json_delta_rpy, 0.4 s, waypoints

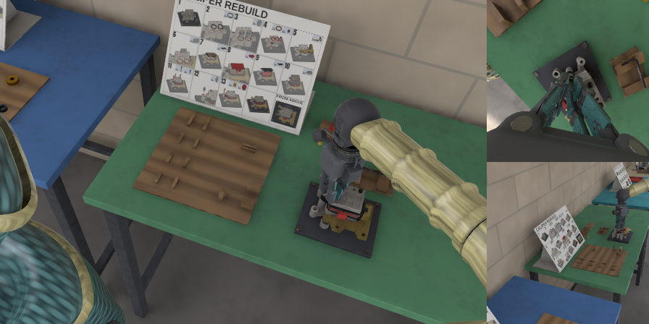R 658 -302 104, 0 0 -100, 78 -62 0, 9. Base. Camera -6 -359 971, 57 24 -78, 46 -88 7

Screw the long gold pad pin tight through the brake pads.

{"arm": {"position": {"x": -5.4, "y": 4.9, "z": -0.3}, "rotation": {"roll": -0.2, "pitch": 0.1, "yaw": -23.9}, "grip": 0.00}}
